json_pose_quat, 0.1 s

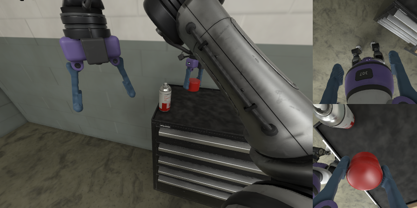R 481 -463 170, 0 0 -100, 0 -100 0, 66. L 371 -62 269, 0 0 -100, 0 -100 0, 100. Camera 116 -45 404, 72 -42 -56, -51 -86 0
{"right": {"position": [0.481, -0.463, 0.170], "rotation": [0.002, 1.000, -0.001, 0.000], "gripper": 0.066}, "left": {"position": [0.371, -0.062, 0.269], "rotation": [0.000, 1.000, 0.000, 0.000], "gripper": 0.100}}

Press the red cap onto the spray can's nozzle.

{"right": {"position": [0.513, -0.431, 0.190], "rotation": [0.000, 1.000, 0.000, 0.000], "gripper": 0.056}, "left": {"position": [0.372, -0.062, 0.269]}}
